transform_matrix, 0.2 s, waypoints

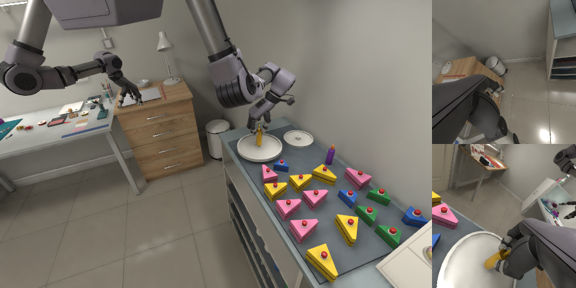R 273 -329 116, 3 1 -100, -65 76 -2, 18, tips 15 30 124, 22 63 125, 5 63 126, -12 43 56, -28 40 51. L 167 305 213, -33 4 -94, -94 5 34, 96, tips 15 12 123, 26 -105 124, 5 -106 125, -16 -106 122, -40 -102 103. Base. Camera -447 -565 604, 68 44 -58, 47 -88 -11
right matrix: -0.759 -0.650 0.031 0.273 -0.650 0.760 0.005 -0.329 -0.027 -0.016 -1.000 0.116; gripper: 0.018; thumb: 0.015 0.030 0.124; index: 0.022 0.063 0.125; middle: 0.005 0.063 0.126; ring: -0.012 0.043 0.056; little: -0.028 0.040 0.051
left matrix: -0.061 -0.940 -0.334 0.167 -0.998 0.050 0.043 0.305 -0.023 0.336 -0.941 0.213; gripper: 0.096; thumb: 0.015 0.012 0.123; index: 0.026 -0.105 0.124; middle: 0.005 -0.106 0.125; ring: -0.016 -0.106 0.122; little: -0.040 -0.102 0.103
base: 0.000 0.000 0.000

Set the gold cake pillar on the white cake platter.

right matrix: -0.759 -0.650 0.031 0.273 -0.651 0.759 0.005 -0.329 -0.027 -0.017 -1.000 0.112; gripper: 0.003; thumb: 0.016 0.043 0.121; index: 0.022 0.058 0.124; middle: 0.005 0.056 0.124; little: -0.028 0.040 0.050
left matrix: -0.061 -0.940 -0.334 0.167 -0.998 0.050 0.042 0.305 -0.023 0.336 -0.942 0.212
